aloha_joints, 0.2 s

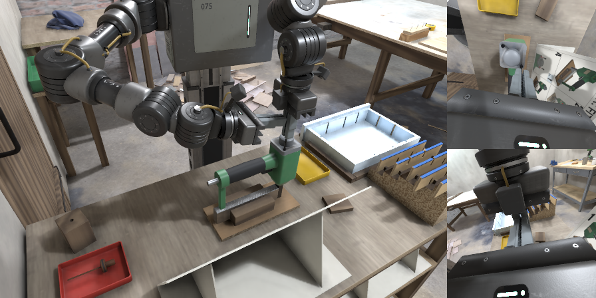R joints 84 36 -96 92 -8 36 -104, 567 -15 308, -7 98 -17, 100 8 0, 3. L joints 119 -5 -122 77 -62 36 -95, 564 16 266, 0 1 -100, 100 4 0, 4. Torso joints 756. Base. Camera 1093 -322 687, -75 25 -61, 31 95 1
[2.076, -0.089, -2.134, 1.343, -1.091, 0.624, -1.664, 0.03, 1.467, 0.625, -1.668, 1.610, -0.132, 0.629, -1.819, 0.03, 0.756, 0.000, 0.000, 0.000]

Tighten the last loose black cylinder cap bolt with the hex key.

[2.087, -0.091, -2.162, 1.349, -1.049, 0.640, -1.803, 0.00, 1.440, 0.681, -1.646, 1.768, -0.107, 0.373, -1.787, 0.00, 0.756, 0.000, 0.000, 0.000]
